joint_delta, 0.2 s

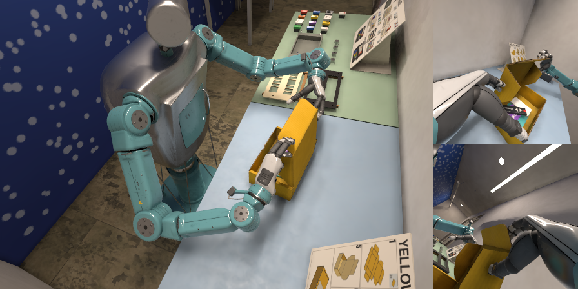R joints 34 37 -19 98 141 -50 -83, 522 -124 1000, 29 90 -34, 8 33 94, 73, tips 15 3 124, 22 90 125, 4 90 125. L joints 52 28 -16 83 96 -87 10, 524 140 949, -51 -68 -53, -80 60 0, 96, tips 15 12 123, 21 -107 124, 4 -106 125. Torso joints 227. Base. Camera 577 -598 1590, -33 57 -75, 91 39 -11

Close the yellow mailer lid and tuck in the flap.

R487492508507497492476498t500500499i500497500m500500500 L490503502511502501501500t500500500i501499499m500500500
